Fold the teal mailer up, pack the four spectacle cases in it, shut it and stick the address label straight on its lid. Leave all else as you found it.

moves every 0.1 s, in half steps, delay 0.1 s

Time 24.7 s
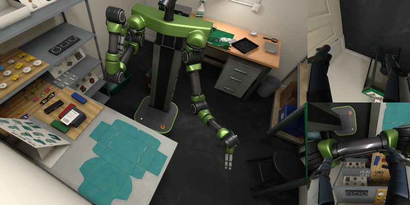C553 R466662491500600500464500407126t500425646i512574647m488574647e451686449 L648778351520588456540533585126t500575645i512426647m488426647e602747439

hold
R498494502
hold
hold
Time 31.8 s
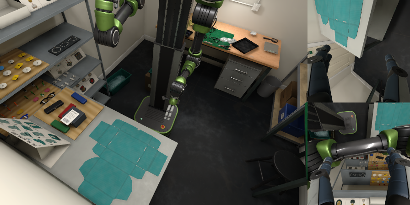C553 R465594491500600500464500407126t500425646i512574647m488574647e451620449 L545753419478579443529561573126t500575645i512426647m488426647e589702516

hold
L502498502
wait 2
R500498506504500500500
R499496508510500499500
R501494514520498499500
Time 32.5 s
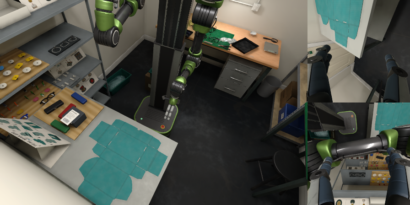C553 R465594492500600501464501407126t500425646i512574647m488574647e451620449 L545753419478579443529562573126t500575645i512426647m488426647e589702516

R501492518528498498500
R500490522538498499500
R502488524544496497500
R502486526550496496500
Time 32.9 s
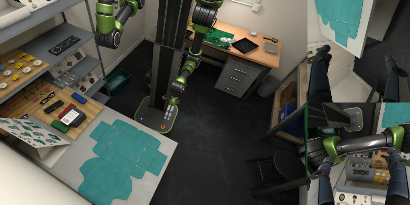C553 R465593494501599517465516408126t500425646i512574647m488574647e453625449 L545753419478579443529562573126t500575645i512426647m488426647e589702516

R504488528553494492500
R506490528553496488500
R510492531553496482500
R512492529554498476500
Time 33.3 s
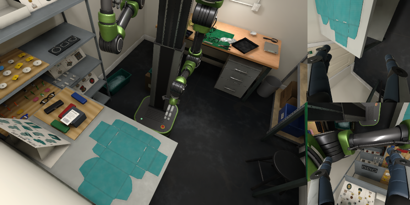C553 R466591499505590543468543415126t500425646i512574647m488574647e455635451 L545753419478579443529562573126t500575645i512426647m488426647e589702516

R512488529558500472500
R512484525562500470500
R513478519567502467500
R511472511571504465500
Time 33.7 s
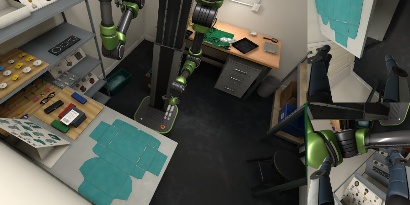C553 R468589504517571569478571433126t500425646i512574647m488574647e456650457 L545753419478579443529562573126t500575645i512426647m488426647e589702516

R510466501573506463500
R507462488577508461500
R504460476581510460500
R499460462585514458500
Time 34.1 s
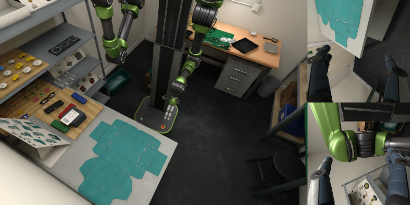C553 R470583504531534589494594466126t500425646i512574647m488574647e457667467 L545753419478579443529562573126t500575645i512426647m488426647e589702516

R494464445587516456500
R487470429591520456500
R482480413593522456500
R475492396595524459500
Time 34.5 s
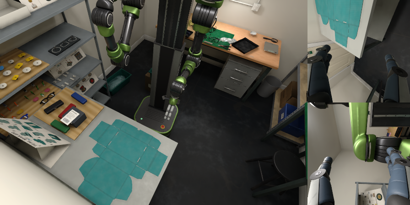C553 R469575493541475588520596518126t500425646i512574647m488574647e460684483 L545753419478579443529562573126t500575645i512426647m488426647e589702516

R470510382597526461500
R465532371601526461500
R462556363603528463500
R458582361605528465500
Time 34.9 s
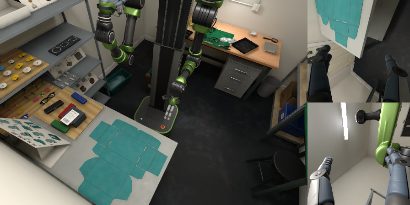C553 R464576475541432560541573555126t500425646i512574647m488574647e466697504 L545753419478579443529562573126t500575645i512426647m488426647e589702516

R456610363607528467500
R455638369608528470500
R456666379610526472500
R461692395610524476500
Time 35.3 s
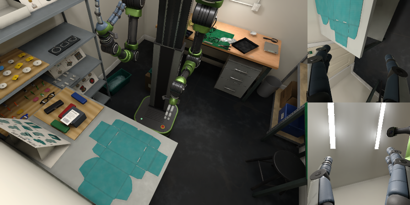C553 R455596449529404498563518576126t500425646i512574647m488574647e475704529 L545753419478579443529562573126t500575645i512426647m488426647e589702516

R466716415610522478500
R472734440610520480500
R480748467610516480500
R489766487612510476500
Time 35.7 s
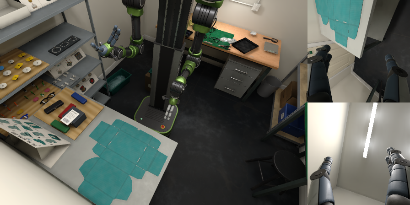C553 R450626437516416448570472566126t500425646i512574647m488574647e484703554 L545753419478579443529562573126t500575645i512426647m488426647e589702516

R492774493609502462500
R493768491600498445500
R493756487589498430500
R499744492583502426500
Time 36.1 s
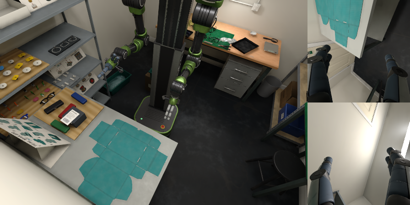C553 R448669434500455411558427536126t500425646i512574647m488574647e490699569 L545753419478579443529562573126t500575645i512426647m488426647e589702516

R506736506579506425500
R514722523577508431500
R520702535575512437500
R519676541570514447500
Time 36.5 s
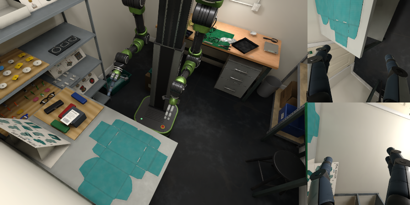C553 R449711435487503401519402494126t500425646i512574647m488574647e490698570 L545753419478579443529562573126t500575645i512426647m488426647e589702516

R513648541567516457500
R509624539563518464500
R505606538558518472500
R503590540554518476500
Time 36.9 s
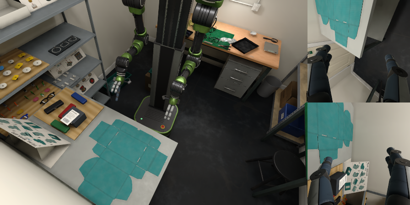C553 R450732441483536408498407464126t500425646i512574647m488574647e488700566 L545753419478579443529562573126t500575645i512426647m488426647e589702516

R503578544549518481500
R503566544545518483500
R503554544541518487500
R503546542537516489500
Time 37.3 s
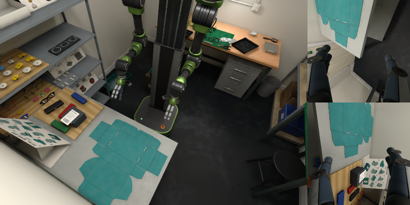C553 R451746448480562424482422440126t500425646i512574647m488574647e486701562 L545753419478579443529562573126t500575645i512426647m488426647e589702516

R503536538533514490500
R502530534529512492500
R502522528524510496500
R500516524520508497500
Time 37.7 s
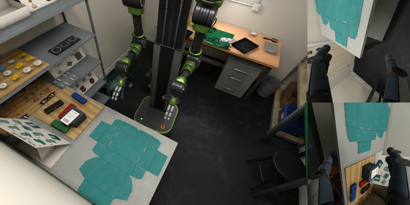C553 R451751453479574436474432431126t500425646i512574647m488574647e484702559 L545753419478579443529562573126t500575645i512426647m488426647e589702516

R501510518514506497500
R501506512
R502504506504502498500
hold
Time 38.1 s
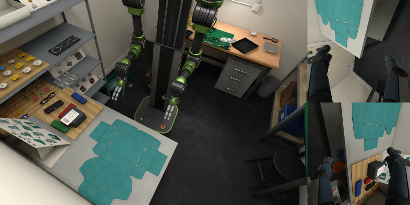C553 R451753456478579442471438427126t500425646i512574647m488574647e484702558 L545753419478579443529562573126t500575645i512426647m488426647e589702516

hold
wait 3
R502498504
hold
hold
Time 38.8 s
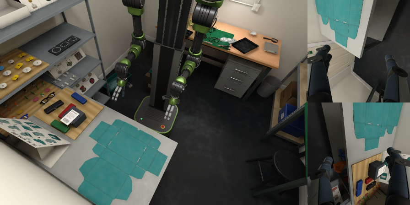C553 R451753456478579443471439427126t500425646i512574647m488574647e484702558 L545753419478579443529562573126t500575645i512426647m488426647e589702516

hold
hold
B504503497
B514510491
B527520482
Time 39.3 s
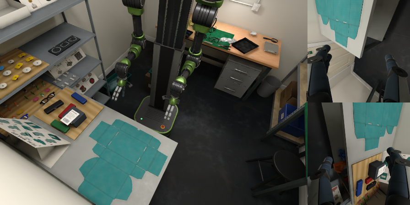C553 R451753456477579443471438427126t500425646i512574647m488574647e485702556 L544753419477579442529562573126t500575645i512426647m488426647e590702513

B538527475
B544531472
B543530472
B536526476
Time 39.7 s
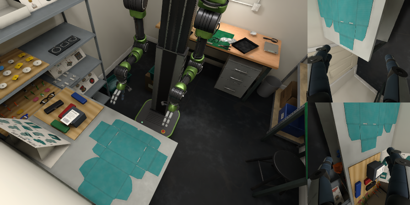C553 R451753443473579445466438429126t500425646i512574647m488574647e491702539 L541753398473579444534562571126t500575645i512426647m488426647e592702489

B525518483
hold
hold
hold
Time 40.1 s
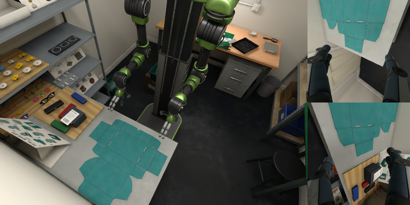C553 R449754435471579446463439430126t500425646i512574647m488574647e494702534 L538754387471579446537561570126t500575645i512426647m488426647e594702480

hold
hold
hold
hold
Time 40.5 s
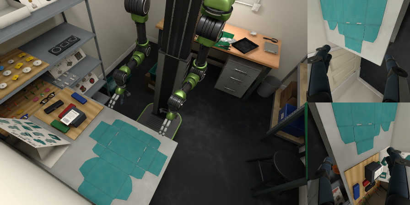C553 R449753437471579445463438431126t500425646i512574647m488574647e493702534 L537753389471579445537562569126t500575645i512426647m488426647e593702480

hold
hold
hold
R489504479502486506500t500501500i500499500m500499500 L487504481496514496500t500499500i500501500m500501500
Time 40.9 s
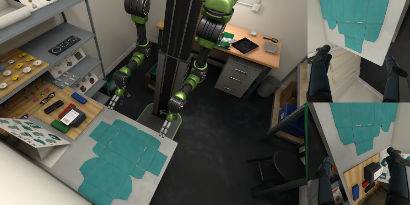C553 R449753436471579446463439431126t500425646i512574647m488574647e493702534 L537753388471579446537562569126t500575645i512426647m488426647e593702480

R477512452503472512500i500499500 L475512454493528491500
R467518431505460516500t500504501i500497501m500497501 L467518433489540487500t500496501i500503501m500503501
R463520423505456518500t500502500i500498500m500498500 L461520425489544485500t500498500i500502500m500502500
R461520423505454518500t500503501i500497501m500497501 L461520425487546485500t500496501i500503501m500503501
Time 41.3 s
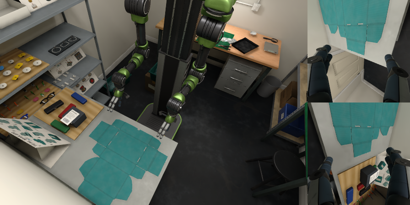C553 R446755430474578443477438425126t500427646i512572647m488572647e490704526 L534755382467578447549562561126t500573646i512428647m488428647e589704473

R461518425505454518500t500501499i500499499m500499499 L461518427487546485500t500499500i500501500m500501500
R463518427505452518500t500503501i500499501m500499501 L461518429487546485500t500497501i500502501m500502501
R463518425505454518500t500501499i500499499m500499499 L461516429487546485500t500500499i500501499m500501499
R463518425505454518500t500503501i500498501m500498501 L461518427487546485500t500497501i500502501m500502501
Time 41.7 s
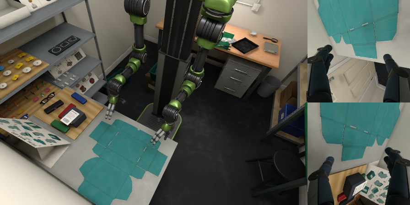C553 R439759416483578439506439421122t500430646i512570647m488570647e485704515 L526759369459577452569561539122t500570646i512431648m488431648e582704463

R461518423505454518500t500500499i500499499m500499499 L461518427487546485500t500500499i500501499m500501499
R461518423505454520500t500502500i500499500m500499500 L461518427487546485500t500498500i500501500m500501500
R461518423503454520500t500506501i500496501m500496501 L461518427487544485500t500493501i500505501m500505501
R463518425503454520500t500501500i500499500m500499500 L461518427487544485500t500499500i500501500m500501500
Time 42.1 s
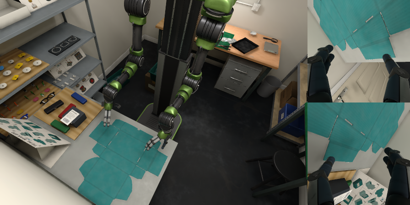C553 R433762405490578438528443423119t500432646i512568647m488568647e480703503 L520762359454578457580557519119t500568646i512432647m488432647e576703452

R463518425505454518500t500504501i500497501m500497501 L461518427487546485500t500495501i500504501m500504501
R463518425505454518500t500499499i500502499m500502499 L459516427487546487500t500502499i500498499m500498499
R463518423505454518500t500504500i500498500m500498500 L461516427487546485500t500496500i500502500m500502500
R463518425505454520500t500498499i500502499m500502499 L461516427487546485500t500502499i500498499m500498499
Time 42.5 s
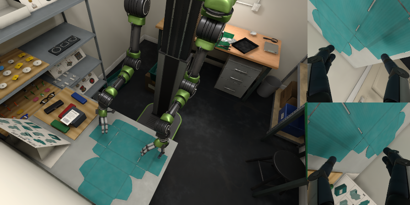C553 R427765391499579439555449434114t500436646i512566647m488566647e474701492 L513765346450579464586551492113t500565646i512434648m488434648e569701441

R463516423505452520500t500504501i500497501m500497501 L461518427487546485500t500496501i500503501m500503501
R463516425505454520500t500498499i500499499m500499499 L459518427487546485500t500502499i500501499m500501499
R465514427503456518500t500502500i500499500m500499500 L463516431487542487500t500497500i500502500m500502500
R473510450503468512500t500507501i500496501m500496501 L473510452491530489500t500492501i500505501m500505501
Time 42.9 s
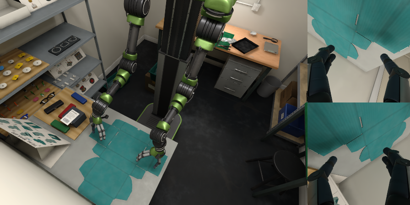C553 R422768381505581441573457447111t500436646i512564647m488564647e468695479 L507768336448580471585543470110t500564646i512436647m488436647e563696429

R486504473501482508500t500498499i500500499m500500499 L486504473t500502499i500499499m500499499
R495500492t500496499i500500499m500500499
L500496500498502500500
hold
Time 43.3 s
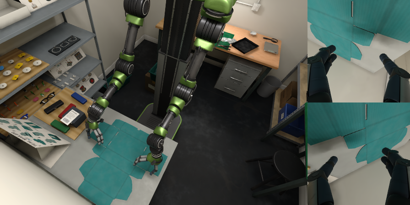C553 R419770376508582443580461455111t500436646i512563647m488564647e466693475 L504769331448581474583539460110t500564646i512436647m488436647e560693425

hold
hold
hold
R500498500
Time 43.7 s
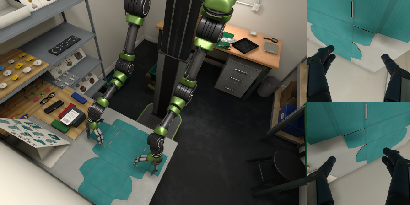C553 R419769376507581442580461455112t500435645i512564647m488564647e465693475 L504769331448581473583539460112t500565645i512435646m488435646e560693425

R500498500
hold
hold
hold
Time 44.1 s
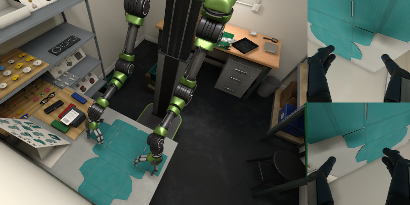C553 R419769375507581442580461455112t500435645i512564647m488564647e465693475 L504769331448581473583539460112t500565645i512435646m488435646e561693425

R502524502 L500524504
R502548504 L502550504
R502570506 L502570506
R503572508 L503570508
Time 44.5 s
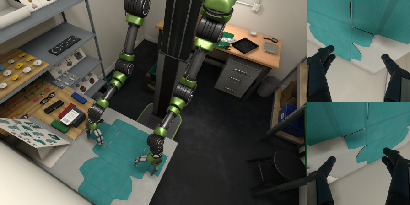C553 R419774375508581442580461455112t500435645i512564647m488564647e464691472 L504774331448581473583539460112t500565645i512435646m488435646e559692423

R509554519 L509552519
R516532533 L516532533
R526512552 L526512552
R535504569 L533502567
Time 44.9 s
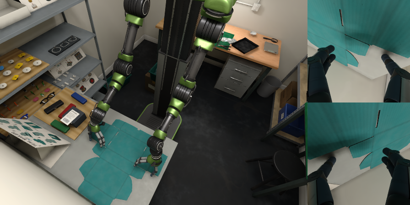C553 R420782378507581442580461455112t500435645i512564647m488564647e465692474 L505782334448581473583539460112t500565645i512435646m488435646e560693425

R540504581 L539502579
R542504583 L540502581
R542502583 L540502581
R542502583 L540502581t500501500
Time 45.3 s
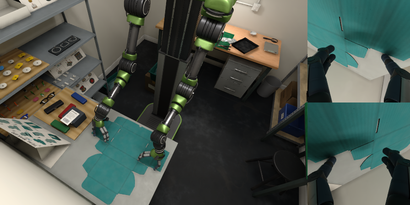C553 R426782390507581442581462455112t500435646i512564647m488564647e472699488 L512782346448581473583539459112t500565645i512435646m488435646e568700438

R542502583 L540502583
R544502583t500499500 L542502583
R544502583 L542502585
R544502583 L542502585
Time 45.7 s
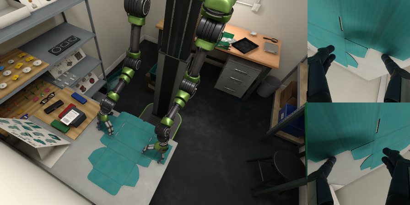C553 R432782401507581442581462455112t500435646i512564647m488564647e479703501 L518782357449581473583539459112t500565645i512435646m488435646e575703451

R542502583 L540502585t500501500
R541502579t500499500 L539502579
R530502560 L528502558
L518502535t500501500
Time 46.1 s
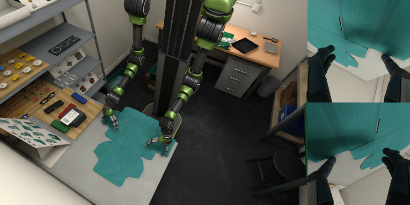C553 R439782414507581442581462455112t500435646i512564647m488564647e484704513 L524782370449581473583539459112t500565646i512435646m488435646e582704462

hold
hold
R504504504t500499499
hold
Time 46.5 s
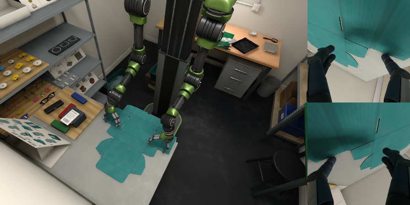C553 R440782416507581442581461455112t500435646i512564647m488564647e485704515 L525782371449581473583539459112t500565646i512435646m488435646e583704464

R502498502t500499500m500499500 L500498506t500501500i500501500m500501500
R494478494496496494500t500504501i500496501m500496501 L493476510502500498500t500500499
R483456483493492487500t500505500i500496500m500496500 L484454521502500496500t500498500i500502500m500502500
R472452474487488479500t500504501i500497501m500497501 L474454550501502488500t500496501i500504501m500504501
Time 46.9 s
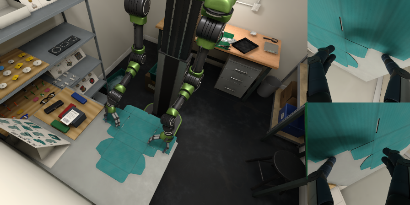C553 R439780415510581441580459457107t500438646i512562647m488561647e485704515 L524780373449582473583538460111t500565645i512437646m488437646e583704465

R466464476482484473500t500511501i500492501m500492501 L468472586501502482500t500491502i500507502m500507502
R462478477478480466500t500504500i500496500m500496500 L466492612502504478500t500498500i500502500m500502500
R459488481474478464500t500506499i500493499m500493499 L463502624502504476500t500497500i500502500m500502500
R459492481472478464500t500502499i500498499m500498499 L465506628502506474500t500501499i500500499m500500499
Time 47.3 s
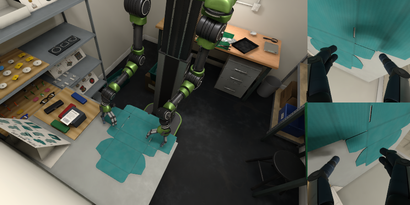C553 R434775411528571435576442470093t500445646i512555647m488555647e481704509 L520777387458587474586529458102t500560646i512441647m488441647e588704468

R459494483472478464500t500503499i500494499m500494499 L463506630502506474500t500496500i500503500m500503500
R459494481474478464500t500504500 L465506630502506474500t500488501i500509501m500509501
R459494481474478464500t500505500i500492500m500492500 L465506630502506474500t500499500i500499500m500499500
R461494481474478466500t500505500 L465508630504506474500t500496500i500504500m500504500
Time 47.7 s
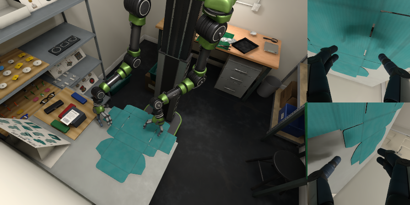C553 R428774408549554431565425488082t500449645i512549646m488549646e470702501 L514778407470592475588516456089t500552647i512446648m488446648e590704467

R465498482474480466500t500505500i500494500m500494500 L463510628504506476500t500503499i500500499m500500499
R473504480478482470500t500505500i500495500m500495500 L457524621504506478500t500498500i500502500m500502500
R485512479482486477500t500505500i500495500m500495500 L452538609503504482500t500491499i500506500m500506500
R499518480489490485500t500505500i500496500 L454552585t500501500i500500499m500500499
